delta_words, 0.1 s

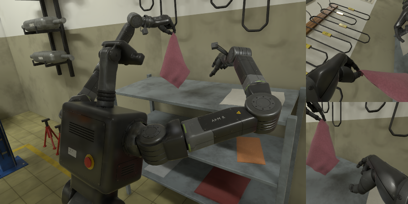R 278 234 1041, -40 73 55, 37 -42 83, 40, tips 15 9 124, 15 84 126, 6 44 74, -10 40 66, -21 39 59. L 102 47 1219, 53 66 53, -83 54 14, 0, tips 15 -43 124, 16 -58 126, 7 -45 63, -10 -43 56, -22 -42 51. Camera 1289, -3 34 94, 100 9 0

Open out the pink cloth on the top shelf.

R right 0 close 1t500500501i500500500m500500500l499500500 L down 2 near 7 tipaway 5 cw 8 tipleft 2t502489496i502513495m500500500r500500500l500500500
